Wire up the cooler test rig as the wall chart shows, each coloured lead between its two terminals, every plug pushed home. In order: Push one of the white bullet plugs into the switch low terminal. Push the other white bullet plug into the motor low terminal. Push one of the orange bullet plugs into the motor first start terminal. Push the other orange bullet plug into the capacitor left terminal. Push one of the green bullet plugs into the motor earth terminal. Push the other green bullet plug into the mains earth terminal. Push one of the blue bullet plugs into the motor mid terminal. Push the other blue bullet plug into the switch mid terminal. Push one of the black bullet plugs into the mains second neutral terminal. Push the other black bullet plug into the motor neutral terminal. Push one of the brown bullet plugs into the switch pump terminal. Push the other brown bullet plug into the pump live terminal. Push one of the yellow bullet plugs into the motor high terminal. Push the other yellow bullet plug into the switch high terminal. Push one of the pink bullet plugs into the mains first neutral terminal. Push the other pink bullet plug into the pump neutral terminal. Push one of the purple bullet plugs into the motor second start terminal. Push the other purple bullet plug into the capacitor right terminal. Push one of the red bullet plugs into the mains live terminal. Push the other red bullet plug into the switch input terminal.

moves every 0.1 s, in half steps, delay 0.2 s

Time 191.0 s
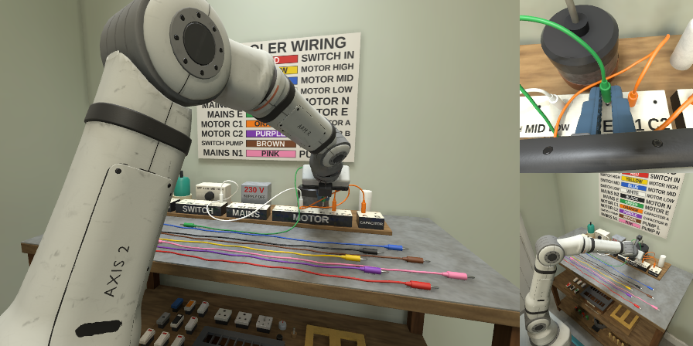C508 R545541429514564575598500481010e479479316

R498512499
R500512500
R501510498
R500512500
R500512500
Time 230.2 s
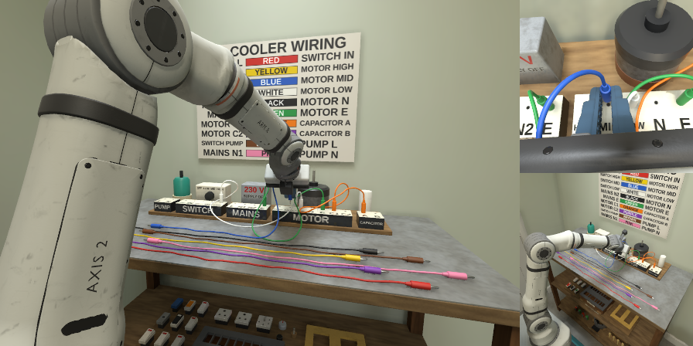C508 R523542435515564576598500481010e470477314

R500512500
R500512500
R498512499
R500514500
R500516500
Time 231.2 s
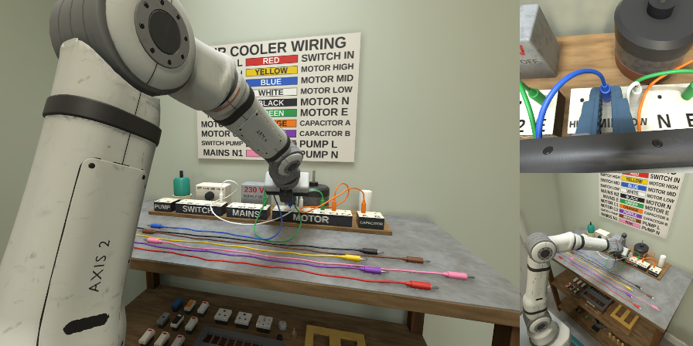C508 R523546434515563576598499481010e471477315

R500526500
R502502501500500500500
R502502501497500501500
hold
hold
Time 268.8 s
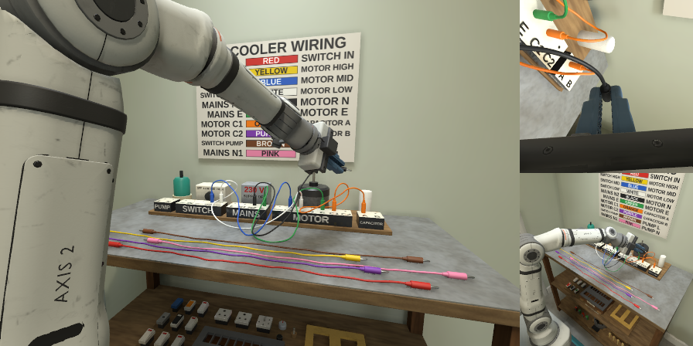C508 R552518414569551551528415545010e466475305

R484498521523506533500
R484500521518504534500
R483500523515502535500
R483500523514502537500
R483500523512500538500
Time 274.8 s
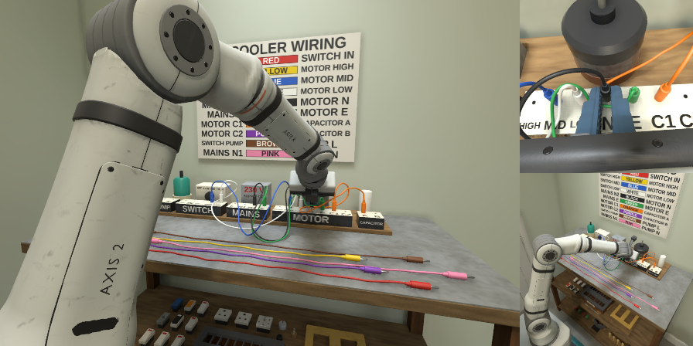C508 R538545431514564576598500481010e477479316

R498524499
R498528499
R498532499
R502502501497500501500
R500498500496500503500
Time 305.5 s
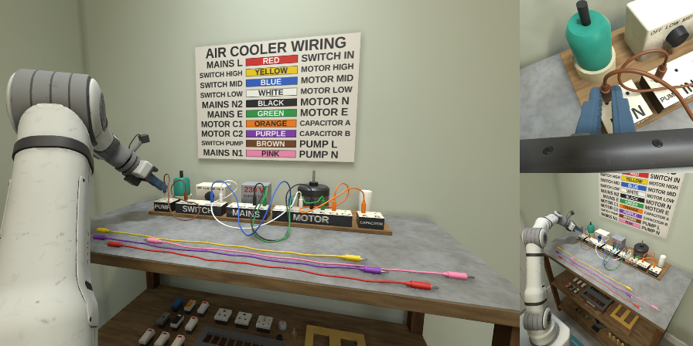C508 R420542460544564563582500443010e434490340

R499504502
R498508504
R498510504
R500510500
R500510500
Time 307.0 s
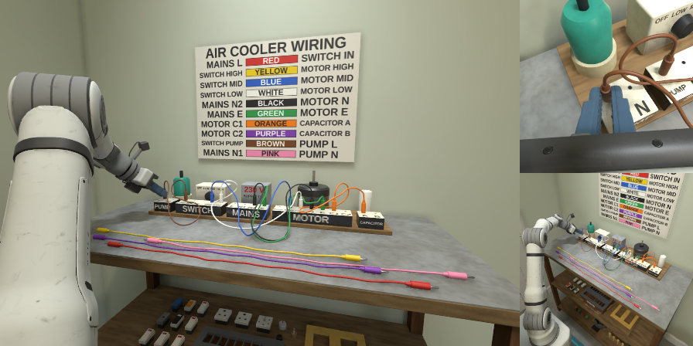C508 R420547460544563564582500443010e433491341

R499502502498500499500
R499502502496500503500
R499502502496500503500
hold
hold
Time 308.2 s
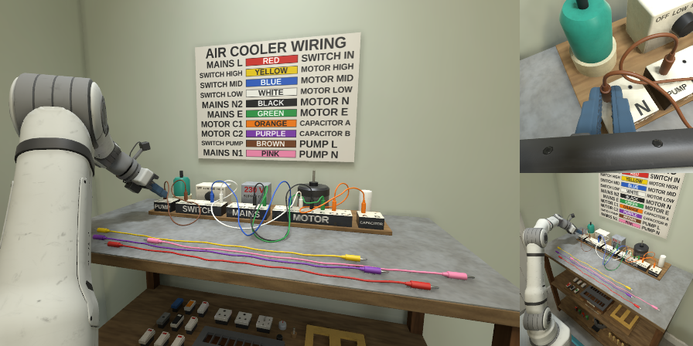C508 R420547460544564563582500443010e433491342

hold
hold
R495492493
R487478482
R478458468
R471442460
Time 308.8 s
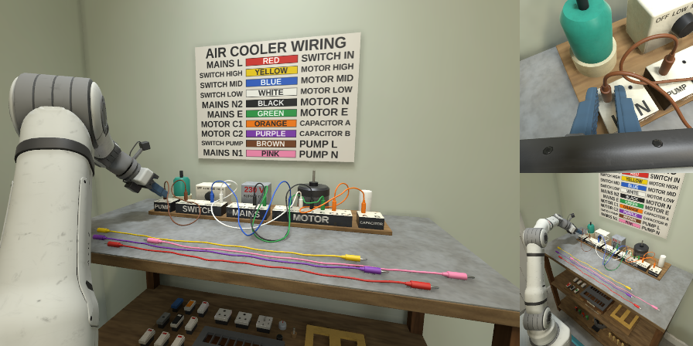C508 R420547460544564563582500443017e433491341

R470426455496496498500
R471412453492492498500
R492412451487488495500
R524430447479482493500
R553454447473478490500
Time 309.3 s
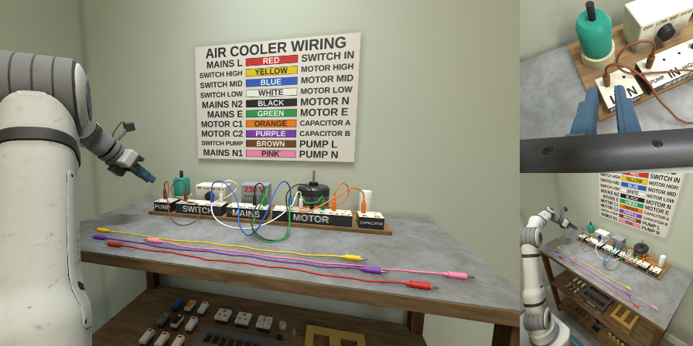C508 R413531450543565563584498445017e433486333

R567478450472476489500
R569496455470476489500
R572504459470476489500
R573506460472474489500
R574506458472474489500
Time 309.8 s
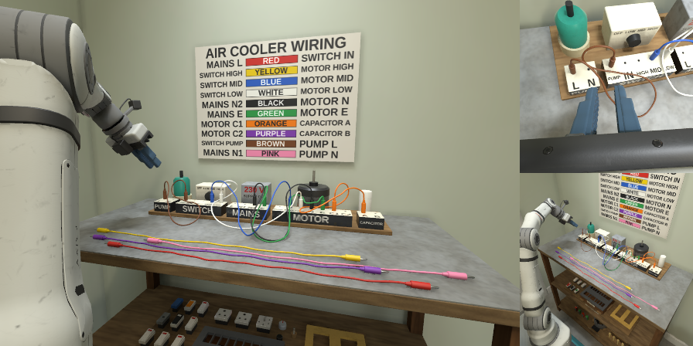C508 R425520437537575555591481464017e443479321

R574506458472476489500
R573508457470476489500
R575506456470476489500
R574504458470476489500
R575504461470476489500
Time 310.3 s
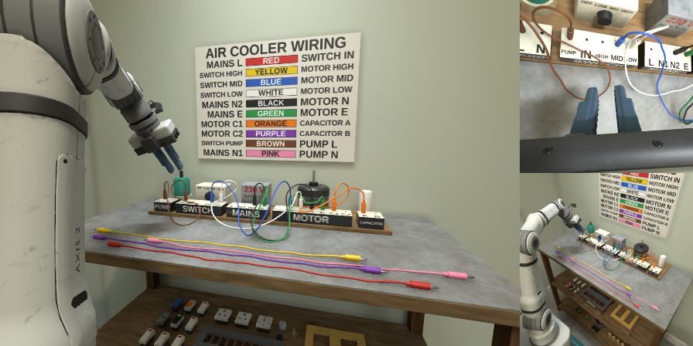C508 R445522426533584543594466493017e451476313

R573504460472474489500
R574504458472474489500
R576502459472476489500
R576504459470476489500
R576506459470476489500
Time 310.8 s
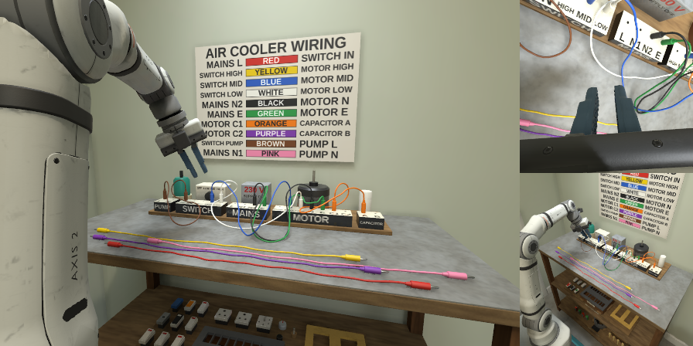C508 R464523415533590528588460523017e455475307

R576504459470474489500
R578504460470474489500
R577504457473476488500
R577504457473476488500
R576502459472474489500
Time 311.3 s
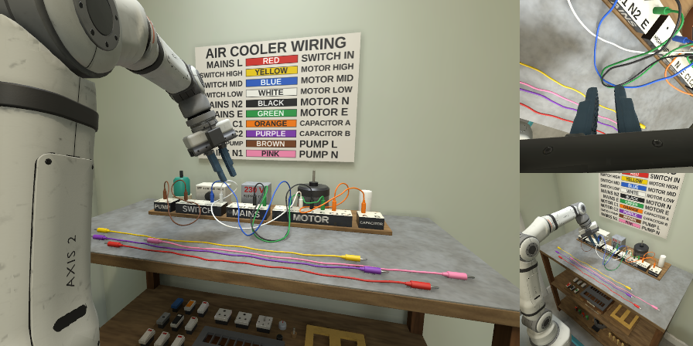C508 R484524405538592512576462553017e458474305

R578502460470474489500
R576502459470476489500
R577500457471476487500
R578500460472476489500
R575500461472474489500
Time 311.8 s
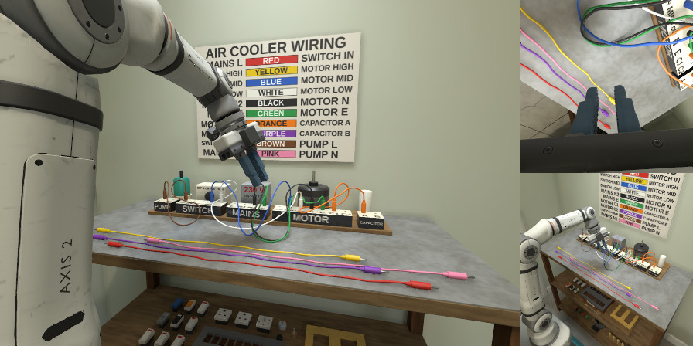C508 R504524394545589498558472577017e460474304

R577506462470474489500
R578512460471474487500
R579530463473476488500
R578554464476478490500
R564574473481484492500
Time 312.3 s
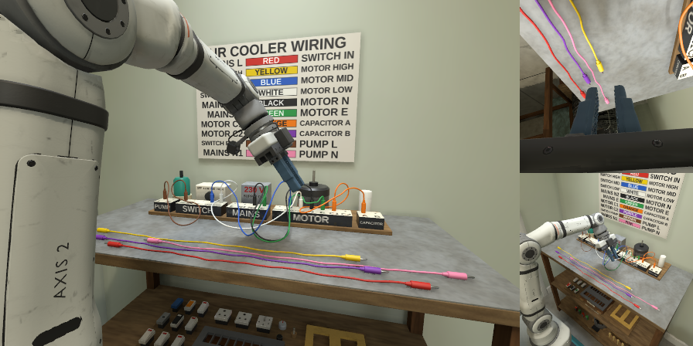C508 R524525384555582487536490593017e462474303

R546586481489490494500
R527582492495496497500
R516570495498498499500
R508548498
R503522499
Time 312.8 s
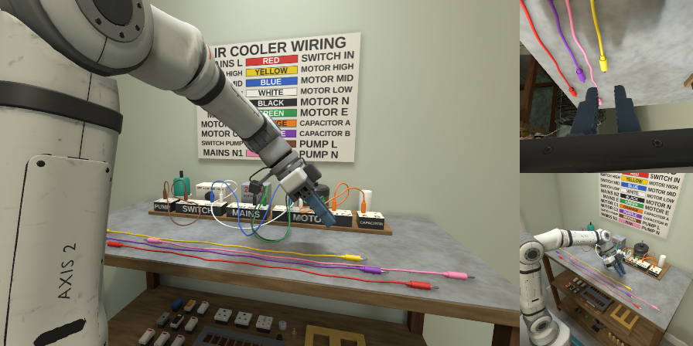C508 R539543378562577483524502597017e464475306

hold
hold
hold
R515510492
R531522485500502500500
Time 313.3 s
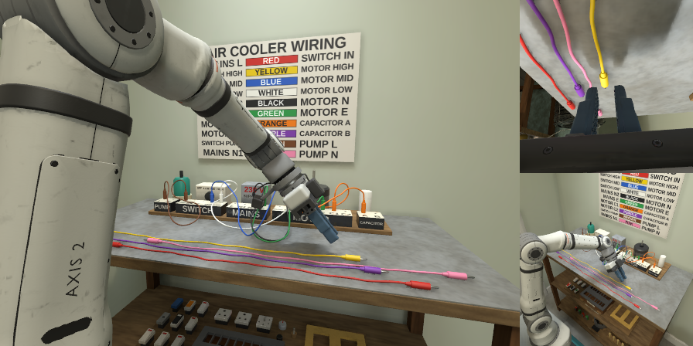C508 R540550378562577483524502597017e465475307

R540530485
R535528489
R526524493
R515520497
R505516498
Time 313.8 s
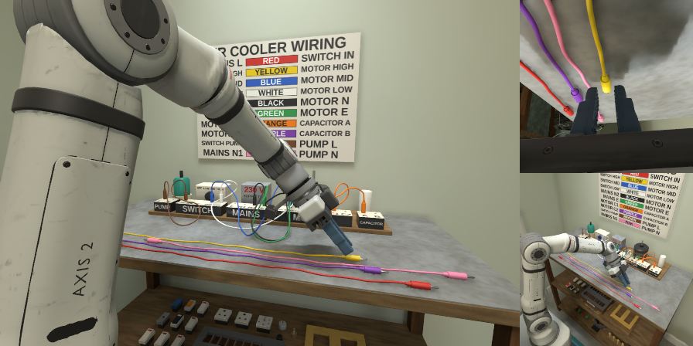C508 R548555375561577483525502597017e468476309

R503512499
hold
hold
hold
R498500499500500500483
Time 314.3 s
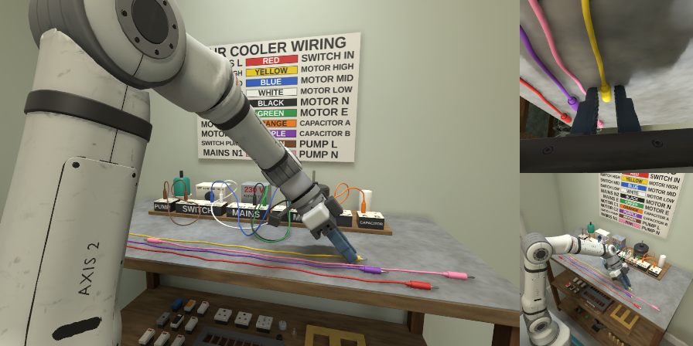C508 R549559374562577483525502597017e469476311

hold
hold
hold
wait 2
R500472500
R500442500503500499500
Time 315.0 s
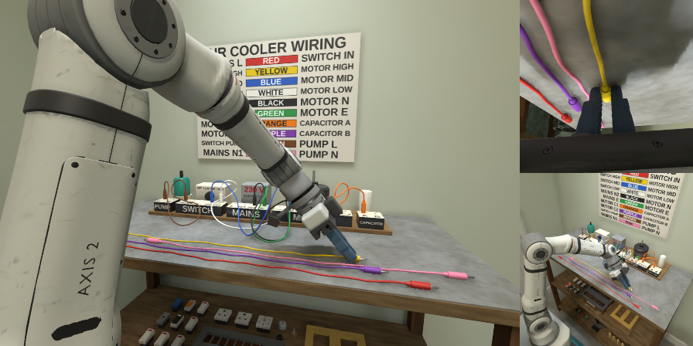C508 R549559374562577483525502597010e469476311

R501414507513500498500
R502406517522500493500
R498404533530500491500
R496410546535500489500
R492416557539500491500
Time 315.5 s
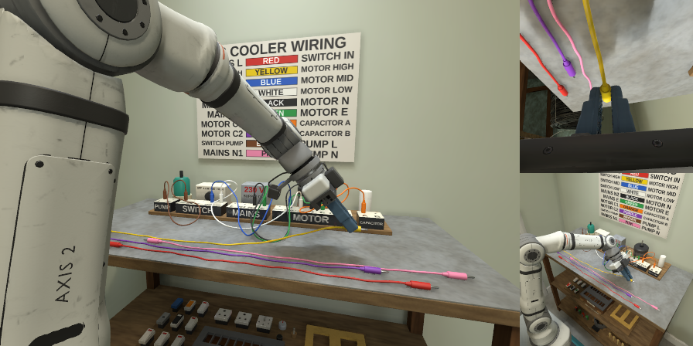C508 R549541377564576491525491597010e466475305

R488422561539500491500
R480432567540500489500
R475444568540500489500
R472464569540500494500
R471480568539500498500
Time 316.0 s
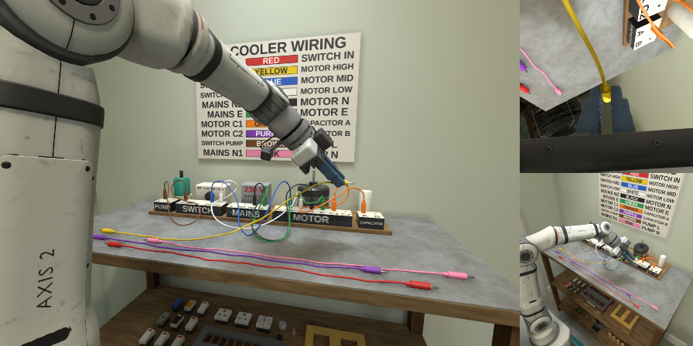C508 R545521392570569515523457588010e462474300

R471494564539500507500
R471498555535500514500
R476500546534502521500
R477500540533504524500
R477500535528504528500
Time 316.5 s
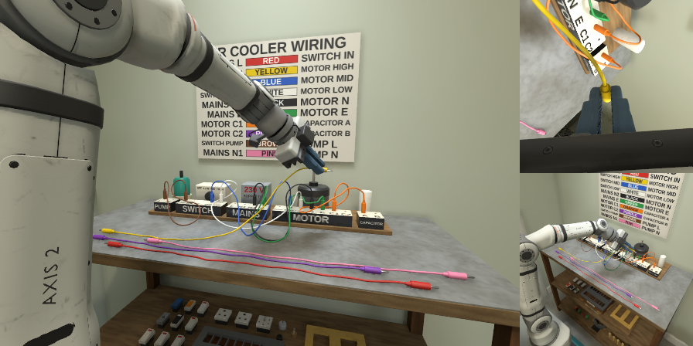C508 R538518407567564537527432569010e462474301

R476498533524504531500
R478498529521504534500
R476500528520504535500
R474500527517502536500
R473500529513502539500
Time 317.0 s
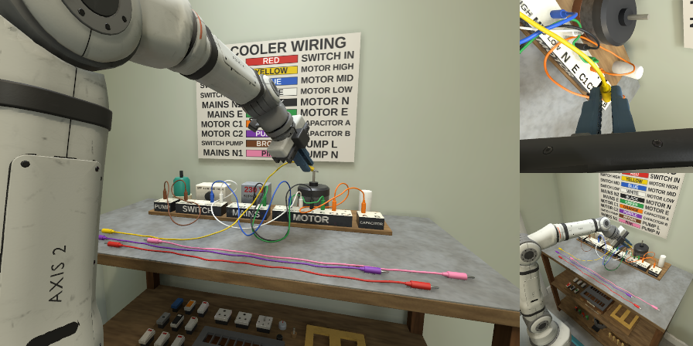C508 R532518416551570550548429551010e463474302

R474498527511500540500
R474498527509500539500
R473500526510500537500
R473500526512502538500
R474500527512508538500
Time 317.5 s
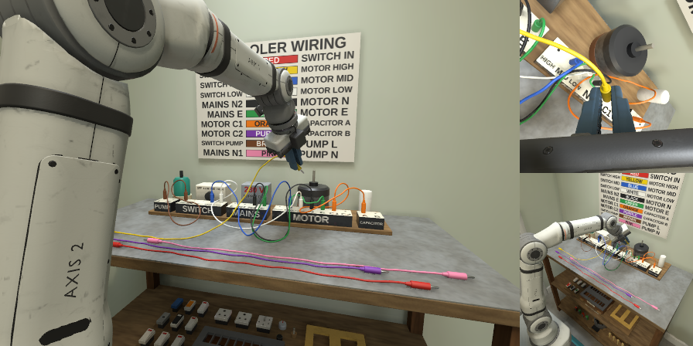C508 R525518423527578557571444543010e466475307

R480498525510512537500
R482500525511516535500
R486500522512518533500
R485498519513520532500
R487498520515520531500
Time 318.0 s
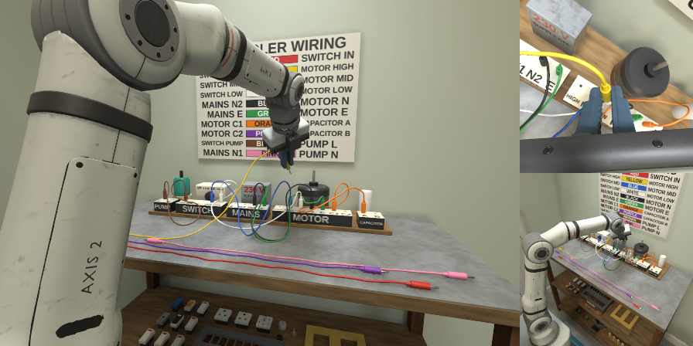C508 R519518430508577563589467530010e469476312

R488500518515522531500
R492502516515524528500
R492506514515526526500
R492516511516528522500
R494538508512532516500
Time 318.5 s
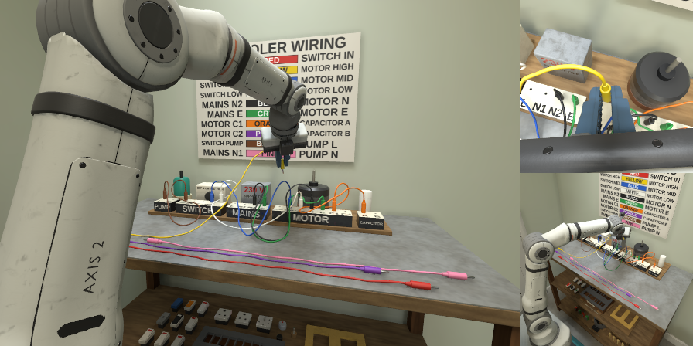C508 R516519435502570572599489508010e470477312

R495558504509534509500
R499574502504526505500
R500578500502516501500
R503570499
R500554500
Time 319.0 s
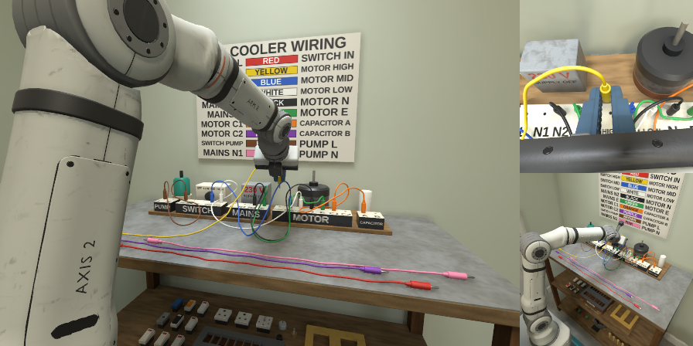C508 R515532436513564576598500483010e467476310

R501530498
hold
R500500500
hold
hold
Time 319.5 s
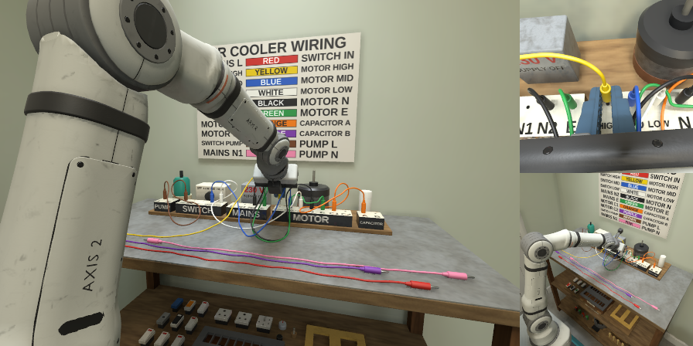C508 R515541436515564576598500481010e468476313

hold
R500502500
R498506499
R498510499
R500512500
R500512500
R500512500
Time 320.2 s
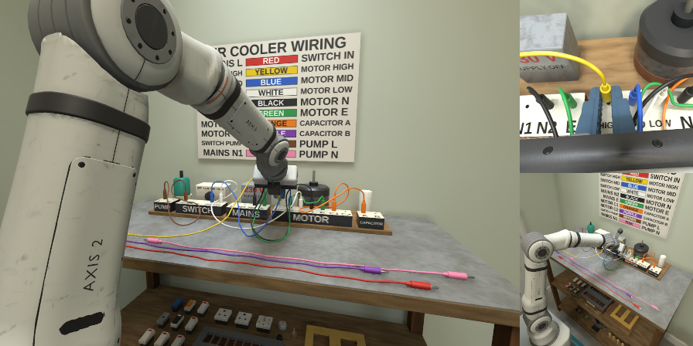C508 R515542436515564576598500481010e468477313

R500512500
R500514500
R500514500
R500516500
R500516500
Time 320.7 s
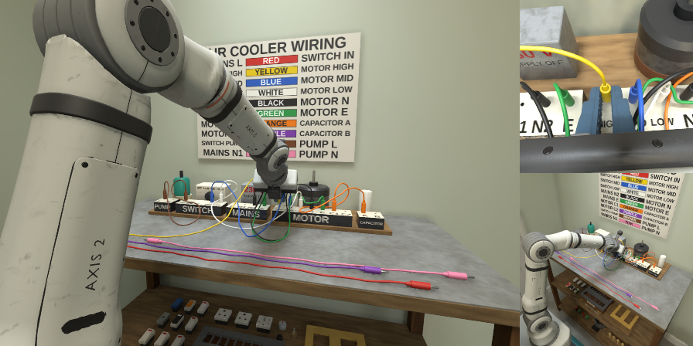C508 R515545436515563576598500481010e468477314

R500520500
R500524500
R500526500
R500524500
R500528500
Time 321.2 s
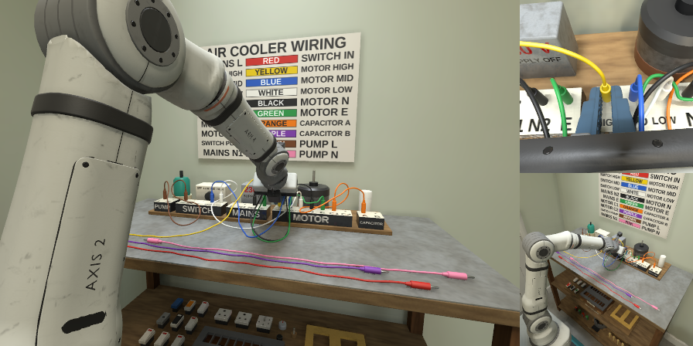C508 R515547436515563577598500481010e469477314

R501502503497500501500
R500502500
hold
R500502500
hold
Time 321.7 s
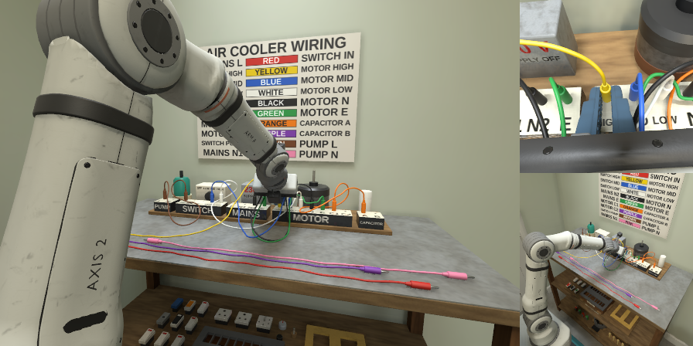C508 R515547436515563576598500481010e469477314

hold
R500500500497500501500
R498498499
R498498499497500501500
hold
hold
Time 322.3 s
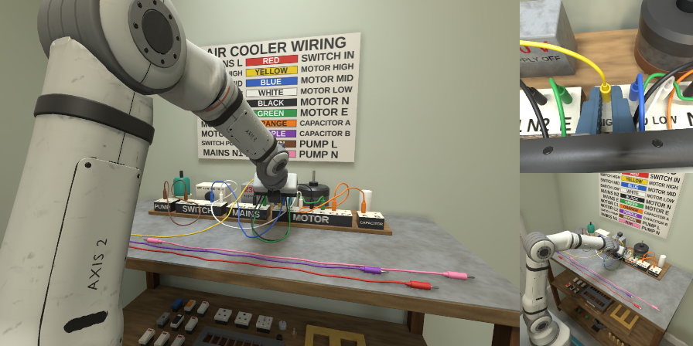C508 R515547436515564576598500481010e469477314

R498498499500500500515
R498498499500500500507
hold
hold
R501496498
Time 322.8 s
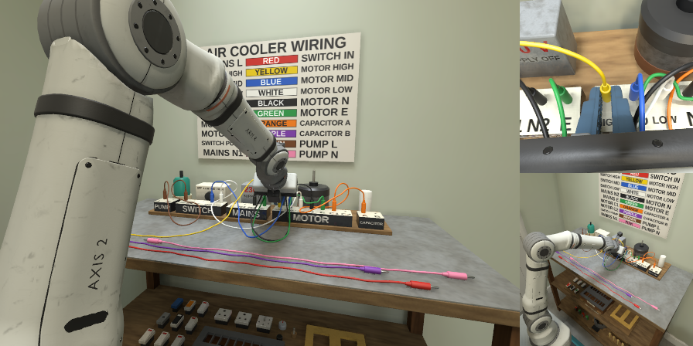C508 R515547436515564575598500480013e469477314

R499484486
R494470472
R491452457499500502500
R490438450498502504500
R489424444494508511500
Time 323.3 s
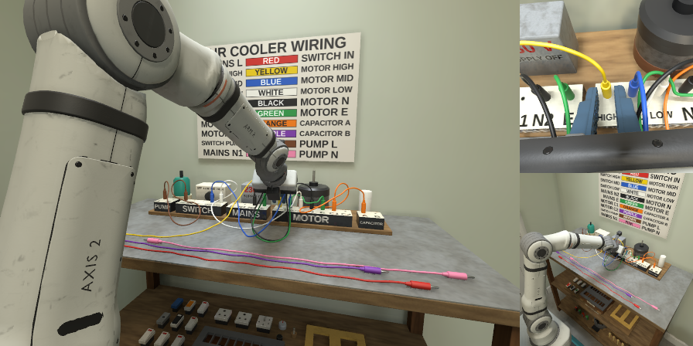C508 R514544433515564575598500481017e467476311

R486418445489514517500
R476430456485520524500
R464446465484522526500
R450466476483524527500
R441480480483524527500
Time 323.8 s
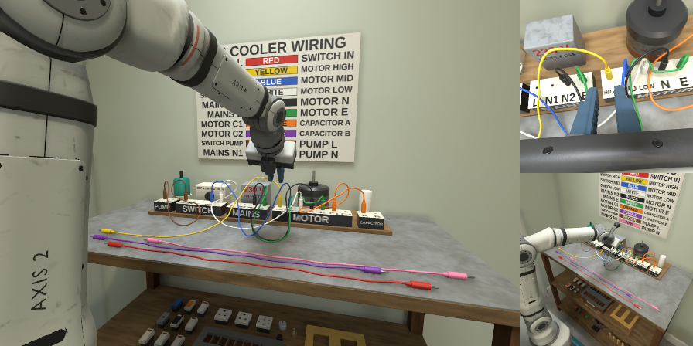C508 R510526420514570570595509472017e461474298

R435494486483522527500
R432500487483522527500
R429504489483522527500
R426504490483522527500
R429506489483522527500
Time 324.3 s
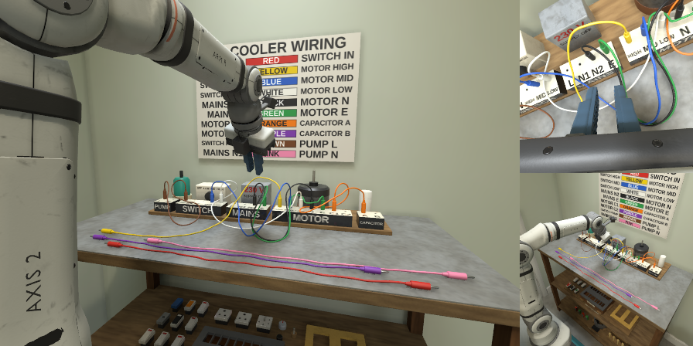C508 R495521415509582556583525450017e459473296

R429506489482522529500
R430506490482522529500
R430506492483522527500
R428504491483522527500
R426504490483522527500
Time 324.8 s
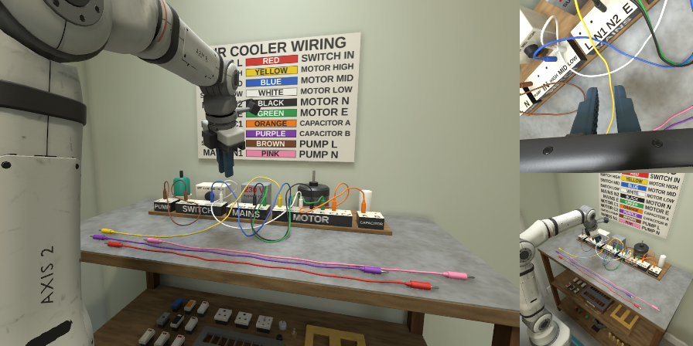C508 R477522413498591542563534431017e459474298

R428506491483522527500
R428506491485524528500
R428504491485524528500
R429504489483522527500
R428504491483522527500
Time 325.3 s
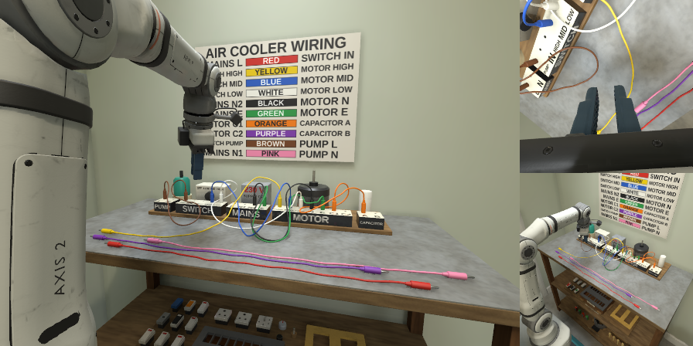C508 R458523411483594531539535415017e458474301

R430504492483522527500
R430502492485522528500
R429502494485522528500
R427504493483522527500
R429510494483522527500
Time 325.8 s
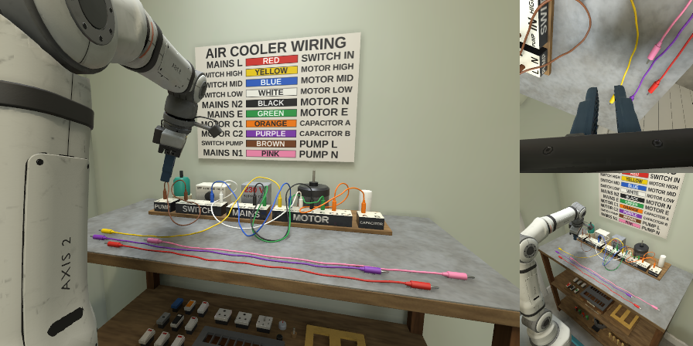C508 R440524409466591523512528405017e458474303

R430518495483522527500
R435524495485524528500
R437542496485524528500
R443556497485522528500
R454572501487516520500
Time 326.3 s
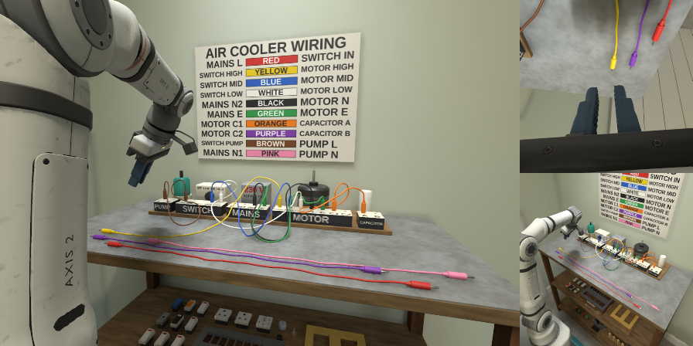C508 R422527408449584519487514402017e457474305

R469578504492510514500
R480572503
R487560502499502502500
R493534501
hold
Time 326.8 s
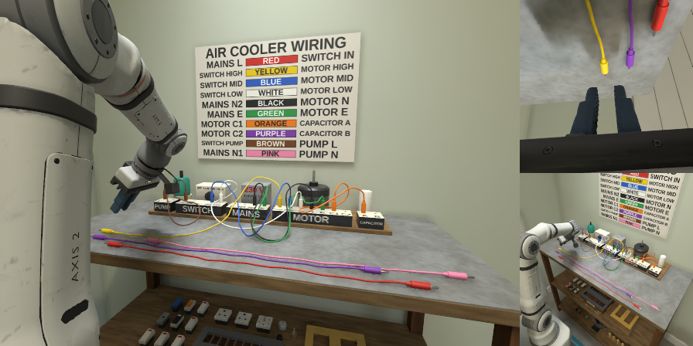C508 R411545408438577518473502404017e456475309

hold
hold
R486512506
R468526513
R460534515
